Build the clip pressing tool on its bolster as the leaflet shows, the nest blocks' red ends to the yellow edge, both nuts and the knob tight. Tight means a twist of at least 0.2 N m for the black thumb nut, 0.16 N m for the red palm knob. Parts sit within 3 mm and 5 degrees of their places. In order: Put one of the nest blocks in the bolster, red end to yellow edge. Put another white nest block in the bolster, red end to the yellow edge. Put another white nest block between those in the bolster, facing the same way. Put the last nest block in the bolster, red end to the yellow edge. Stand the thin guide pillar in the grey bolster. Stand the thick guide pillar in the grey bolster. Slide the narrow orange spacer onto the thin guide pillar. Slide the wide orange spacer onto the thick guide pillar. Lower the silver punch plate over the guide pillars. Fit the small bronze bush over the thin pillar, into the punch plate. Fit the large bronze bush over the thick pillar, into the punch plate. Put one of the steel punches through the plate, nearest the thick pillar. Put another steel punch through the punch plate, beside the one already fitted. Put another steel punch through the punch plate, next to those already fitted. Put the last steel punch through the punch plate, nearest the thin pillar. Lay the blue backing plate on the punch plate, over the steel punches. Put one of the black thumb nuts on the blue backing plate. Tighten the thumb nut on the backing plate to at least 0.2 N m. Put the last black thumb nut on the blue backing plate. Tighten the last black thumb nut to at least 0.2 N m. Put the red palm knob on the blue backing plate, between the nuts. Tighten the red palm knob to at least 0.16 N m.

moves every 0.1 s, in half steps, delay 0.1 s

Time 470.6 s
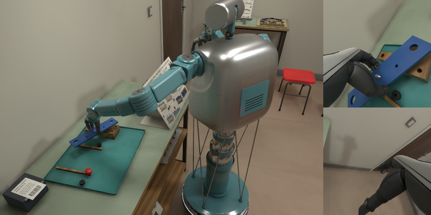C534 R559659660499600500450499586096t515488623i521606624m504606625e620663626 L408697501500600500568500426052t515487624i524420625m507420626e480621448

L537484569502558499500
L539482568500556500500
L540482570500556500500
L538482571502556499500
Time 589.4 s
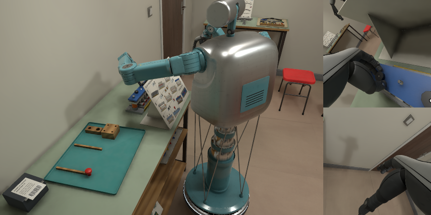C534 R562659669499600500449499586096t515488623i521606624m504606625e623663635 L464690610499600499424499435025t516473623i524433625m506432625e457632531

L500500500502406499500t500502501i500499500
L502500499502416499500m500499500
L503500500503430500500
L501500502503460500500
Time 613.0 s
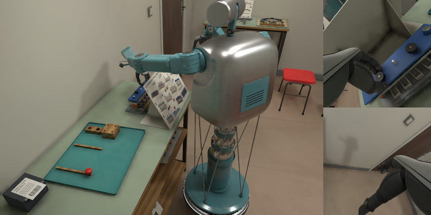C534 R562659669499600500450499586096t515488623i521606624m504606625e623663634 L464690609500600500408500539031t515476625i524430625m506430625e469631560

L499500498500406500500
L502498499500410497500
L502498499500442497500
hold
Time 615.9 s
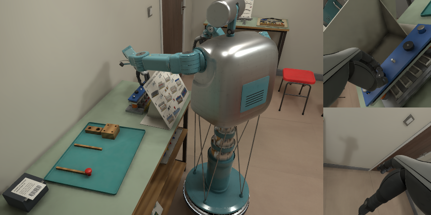C534 R562660670499600500450500586096t515488623i521606624m504606625e623663635 L464690610500600500413500549015t522468624i523436625m505439624e471630563

Lt495485495i499509497m501505498
L499500496500500500500t498495498i500503499m500502499
L499500496500498500500t501500500i500499500m500499500
L499500496500496500500t500501500i500499500
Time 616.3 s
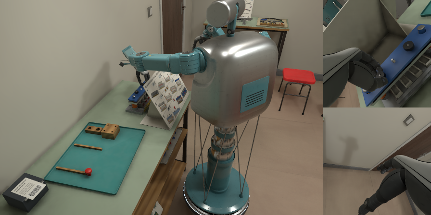C534 R562660669499600500450500586096t515488623i521606624m504606625e623663634 L464690610500600500413500549016t521469624i523435625m505439624e471630562

L499500496500496500500t500501500i500498500m500497500
L500500497500496500500t499501500i500497500m500497500
L500500500500496500500t499504500i500495500m500494500
L500500500500496500500t496505500i500497500m501494501
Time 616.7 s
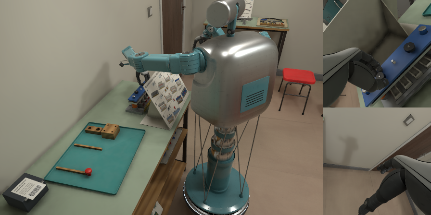C534 R562659669499600500450499586096t515488623i521606624m504606625e623663634 L464689609500600500411500546022t521472624i524433625m505436624e470630561

Lt495504500
hold
Lm501499500
L499496498t499500500
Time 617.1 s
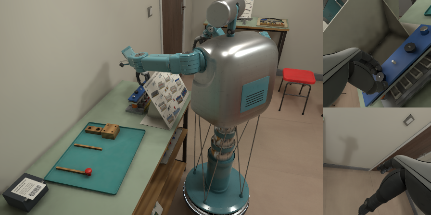C534 R562659669499600500450499586096t515488623i521606624m504606625e623663634 L464690609500600500411500545031t517476624i524430625m506431625e470630561

L497474495500494500500t499500500
L494454485500482500500
L488460462500454500500e447484415
L480478438500426500500
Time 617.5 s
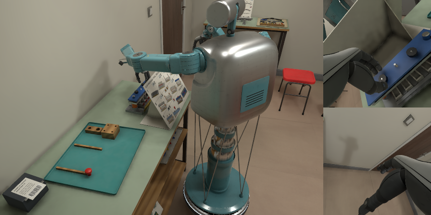C534 R562660669499600500450500586096t515488623i521606624m504606625e623663634 L463684608500600500408499540032t515477624i524430625m506430625e466628557

L476488426500412497500
L477492423500408497500
L478494425500408497500
L476496426500408497500
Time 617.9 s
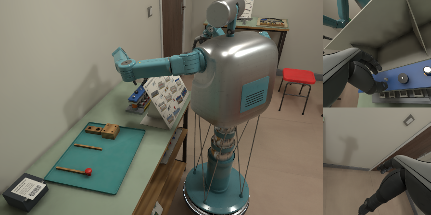C534 R562659669499600500449500586096t515488623i521606624m504606625e623663634 L459681594499600500402499481032t515477624i524430625m506430625e455627527

L474496425502408499500
L473498421500408500500
L473496418502410499500
L474494415502410499500
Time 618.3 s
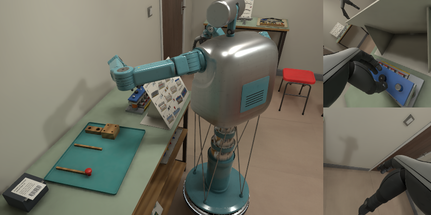C534 R562659669499600500449500586096t515488623i521606624m504606625e623663634 L454680578499600500436499423032t515477624i524430625m506430625e457620495

L473492414500410500500e556438393
L472494412499410498500
L469498412502410499500
L468502410502410499500e560444440
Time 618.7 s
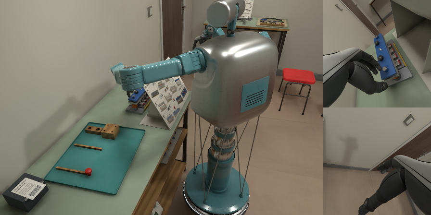C534 R562660669499600500450500586096t515488623i521606624m504606625e623663635 L448679559499600499497499400032t515477624i524430625m506430625e468607472

L468502407502412499500e559460448
L466508401500414500500e557482452
L464518395500414500500e555506453
L461528390500414500500e550524457
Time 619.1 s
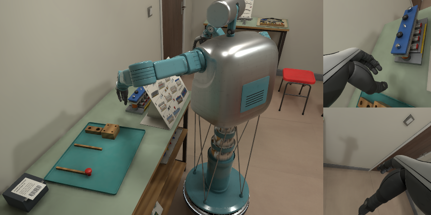C534 R562660669499600500450500586096t515488623i521606624m504606625e623663634 L441680539500600500558500419032t515477624i524430625m506430625e481598460

L460532386500416500500e545530463
L462532385500418500500e538530470
L463534386498424501500e528530480
L463534386498430501500e521524485
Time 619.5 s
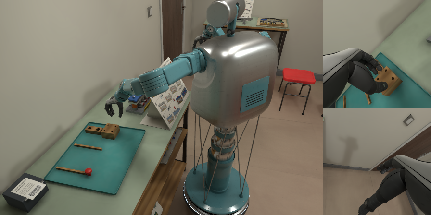C534 R562659669499600500449499586096t515488623i521606624m504606625e623663634 L433686515500600501595500468032t515477624i524430625m506430625e491604452

L459532384497436500500e513520491
L458530383499440498500
L459528381500444500500
L461526380498448501500
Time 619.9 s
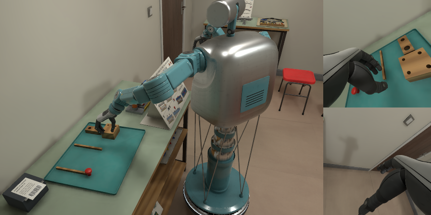C534 R562659669499600500450499586096t515488623i521606624m504606625e623663634 L424693490501600500599499516032t515477624i524430625m506430625e495608450

L462528382498456501500
L462530385498464501500e489518505
L463530386498468501500e487520507
L466526391500470500500e478522511
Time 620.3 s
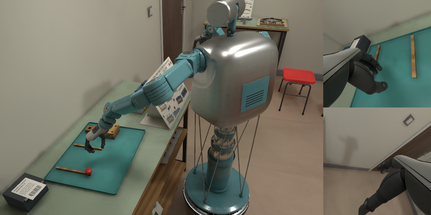C534 R562660669499600500450499586096t515488623i521606624m504606625e623663634 L416699465500600501588500548032t515477624i524430625m506430625e494611450

L472520412500476500500
L479514439498484501500
L488506469498492501500
L495500489
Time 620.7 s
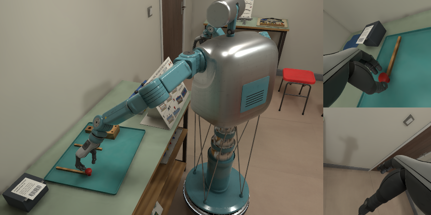C534 R562659669499600500449499586096t515488623i521606624m504606625e623663635 L410704446500600501578499563032t515477624i524430625m506430625e489615452

hold
L500500500
L500502500t500502500i500498500m500498500
L500516500t500507500i500493500m500493500
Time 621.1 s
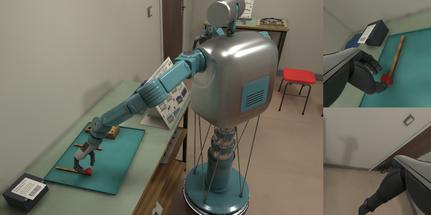C534 R562659669499600500450499586096t515488623i521606624m504606625e623663635 L409704444500600500577500564032t515477624i524430625m506430625e489615453

L498530501498498501500i500493500m500493500
L498536501
L500534500
L502520499
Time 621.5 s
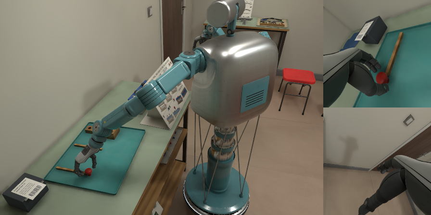C534 R562659669499600500450500586096t515488623i521606624m504606625e623663635 L409710444500600500577500564045t515483624i524423625m507423625e487618454

hold
L500500500
hold
Lt500496500i500502500m500502500
Lt500494500i500505500m500505500
Lt500494500m500505500
Lt500495500i500505500m500505500
